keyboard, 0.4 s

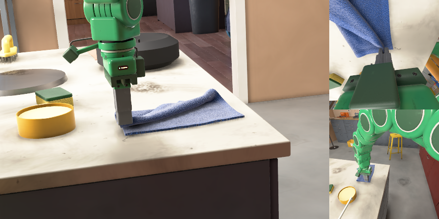R -101 303 1017, 0 100 1, 23 1 -97, 4. Camera 1083, -2 28 96, 100 7 0

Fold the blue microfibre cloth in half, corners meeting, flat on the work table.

> d1 f4 s1 x4
